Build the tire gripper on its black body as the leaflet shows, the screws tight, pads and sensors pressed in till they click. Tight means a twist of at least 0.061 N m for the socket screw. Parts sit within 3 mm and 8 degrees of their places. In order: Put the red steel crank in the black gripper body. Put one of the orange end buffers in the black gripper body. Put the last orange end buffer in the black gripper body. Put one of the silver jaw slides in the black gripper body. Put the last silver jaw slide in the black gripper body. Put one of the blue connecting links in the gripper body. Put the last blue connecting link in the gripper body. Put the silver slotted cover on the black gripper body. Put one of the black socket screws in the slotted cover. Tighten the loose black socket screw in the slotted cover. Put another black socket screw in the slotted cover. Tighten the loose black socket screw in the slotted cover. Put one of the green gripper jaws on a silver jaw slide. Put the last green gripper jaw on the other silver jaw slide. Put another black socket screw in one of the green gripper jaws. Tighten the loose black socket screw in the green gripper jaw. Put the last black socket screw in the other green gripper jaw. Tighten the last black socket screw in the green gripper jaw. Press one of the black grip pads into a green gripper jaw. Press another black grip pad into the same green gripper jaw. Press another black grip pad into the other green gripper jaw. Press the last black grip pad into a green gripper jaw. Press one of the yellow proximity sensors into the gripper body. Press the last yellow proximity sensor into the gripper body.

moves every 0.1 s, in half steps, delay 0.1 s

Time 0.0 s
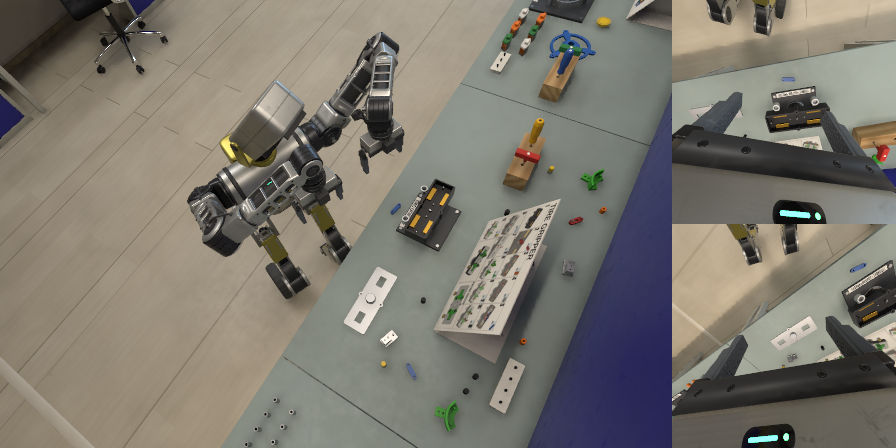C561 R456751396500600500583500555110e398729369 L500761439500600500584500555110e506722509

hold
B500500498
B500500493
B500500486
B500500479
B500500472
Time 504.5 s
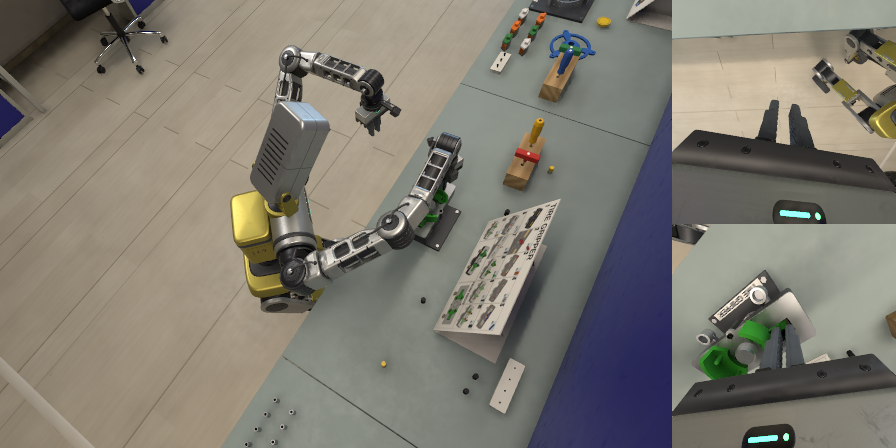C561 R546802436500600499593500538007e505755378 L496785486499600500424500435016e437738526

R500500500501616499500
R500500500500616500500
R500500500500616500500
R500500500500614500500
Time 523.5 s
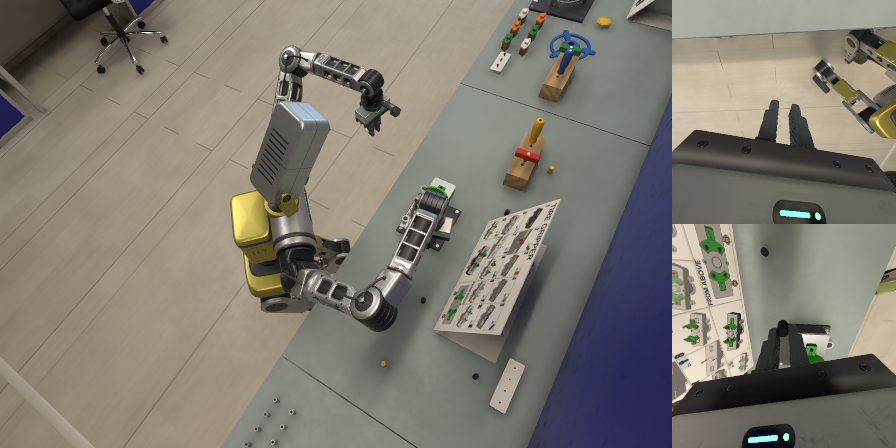C561 R529785386500600500404500529014e492738328 L496785486499600500424500435016e437738526

R525506607501484499500
R520514596500486500500
R518522579500488500500
R512526551
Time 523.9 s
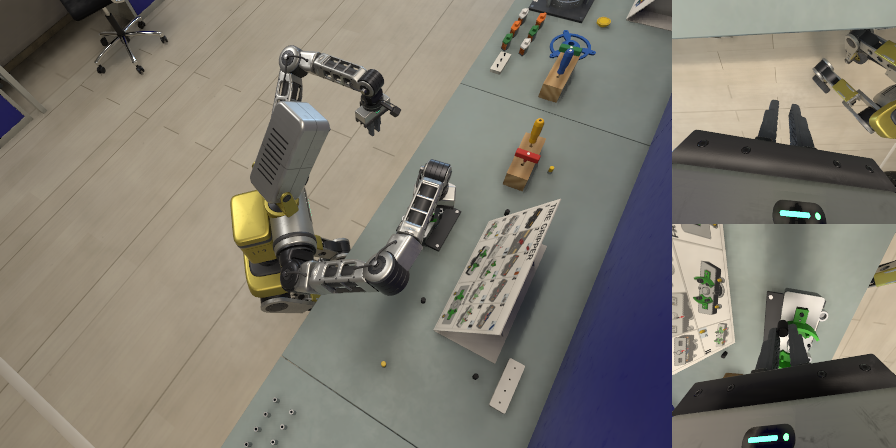C561 R534787407500600500402500518014e499738347 L496785486499600500424500435016e437738526

R506526524501498499500
R503518506
hold
R500500500
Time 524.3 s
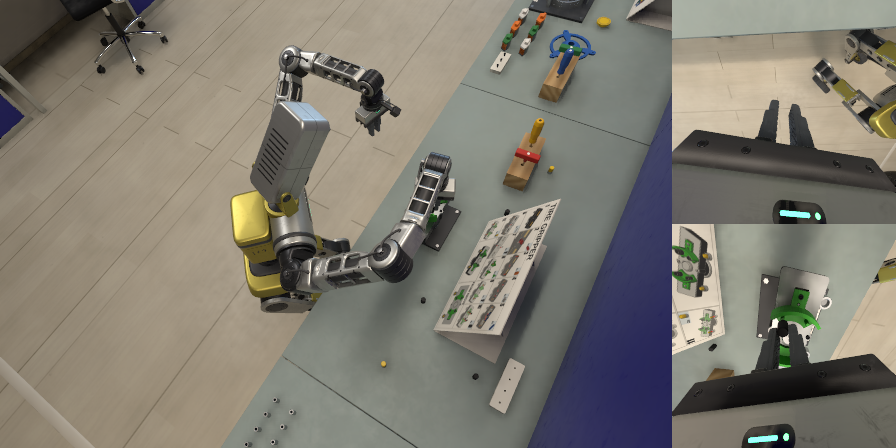C561 R535791412500600500401500516014e500740349 L496785486499600500424500435016e437738526

hold
hold
R501502501499500501500
R503504503497500503500
R501508501497500503500
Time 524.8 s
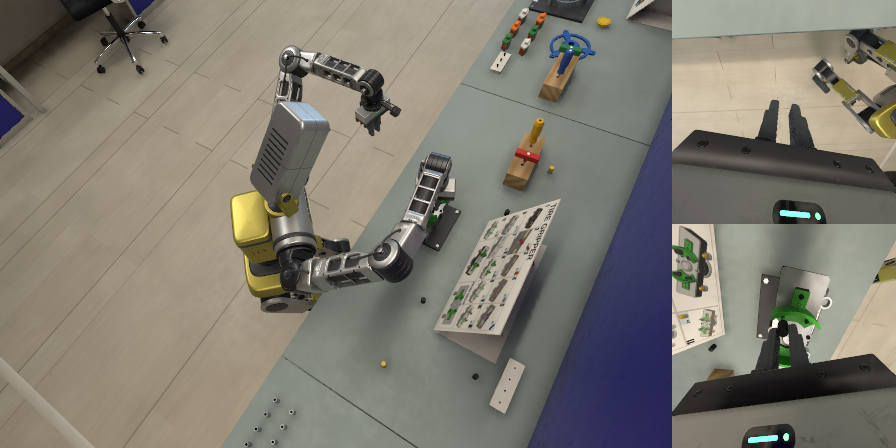C561 R535791412500600499401500516014e500740350 L496785486499600500424500435016e437738526

R500508500
hold
R500502500
R500506500
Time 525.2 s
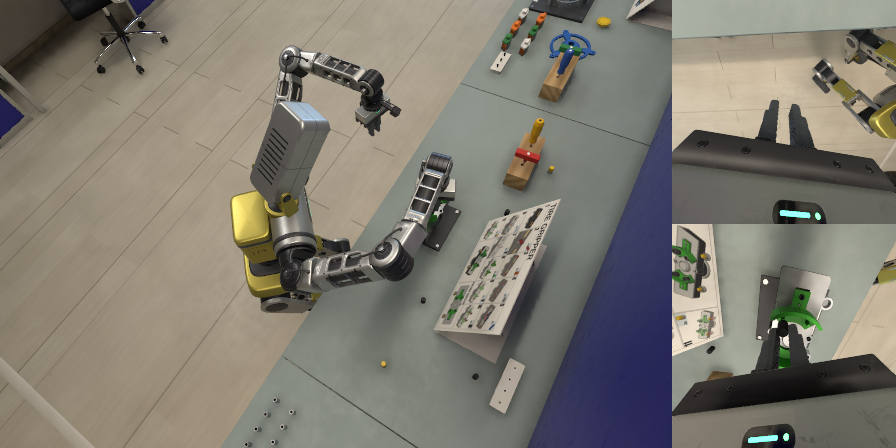C561 R535792412499600498401499516014e501740350 L496785486499600500424500435016e437738526

R500510500
R500510500
R500510500
R500510500
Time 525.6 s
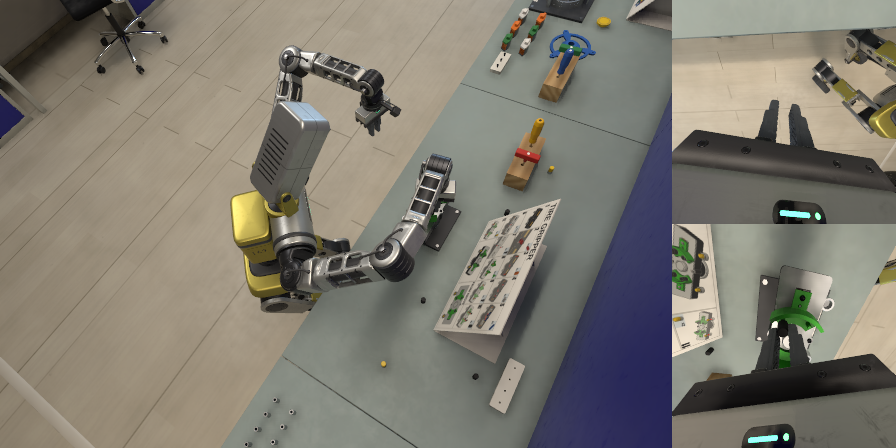C561 R535794412499600498401499516014e501741350 L496785486499600500424500435016e437738526

R500512500
R500510500
R500510497
hold
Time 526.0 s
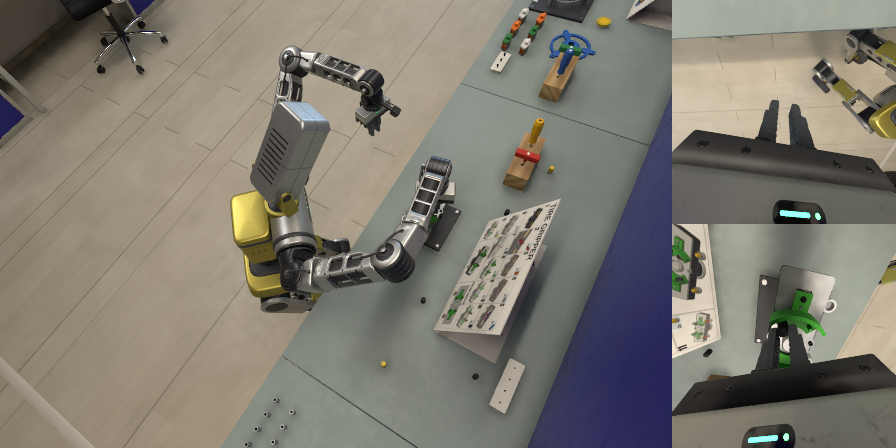C561 R535797412499600498401499516014e501742350 L496785486499600500424500435016e437738526

R500502500
hold
hold
R500508500
R500514500
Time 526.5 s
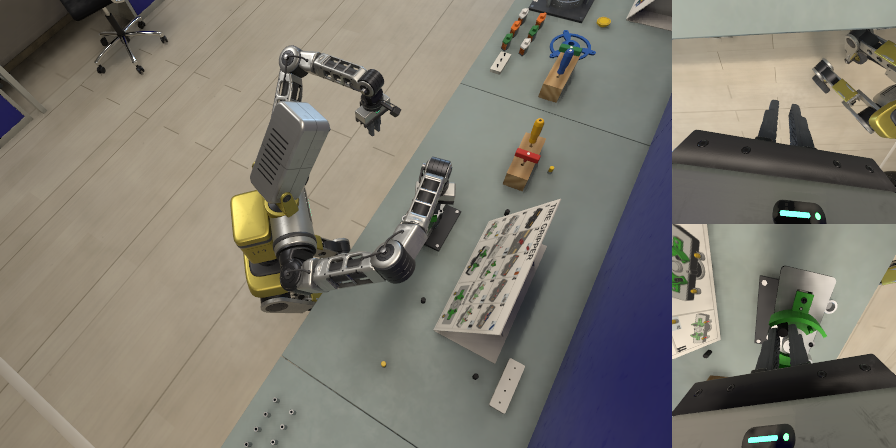C561 R535798412499600498401499516014e502742350 L496785486499600500424500435016e437738526

R500516500
R500514500
R500510500
hold
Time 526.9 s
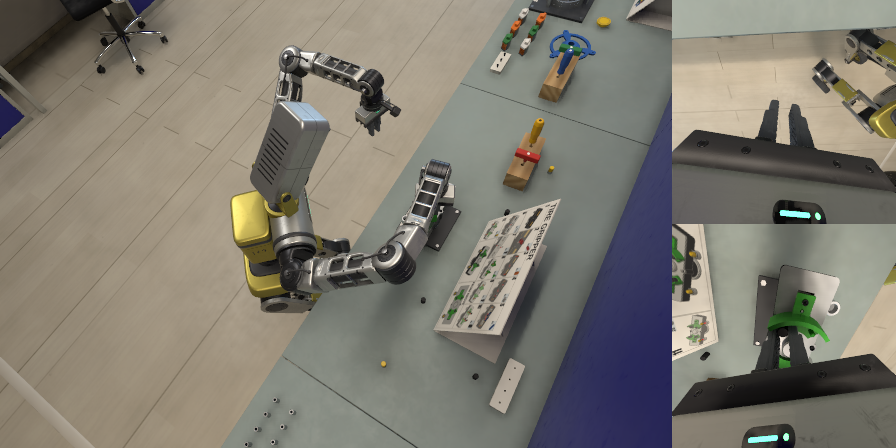C561 R535800412499600499401499516014e502743349 L496785486499600500424500435016e437738526

hold
R500502500
R500498500
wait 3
R500498500500500500515
R500498500500500500504
hold
